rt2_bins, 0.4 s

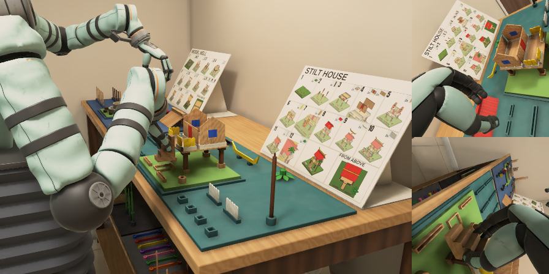R 358 -45 103, 47 0 -88, -2 100 -1, 23, tips 13 21 104, 18 57 105, 4 56 105. L 418 208 226, 0 -1 -100, -78 62 0, 30, tips 13 -18 105, 18 -61 105, 4 -61 106. Base. Camera 77 -902 388, 40 87 -28, 91 -41 0

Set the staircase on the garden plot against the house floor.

0 129 160 114 128 128 128 228 128 128 128 128 128 128 128 128 128 128 128 128 128 128 128 159 128 128 128 128 128 128 128 128 128 128 128 128
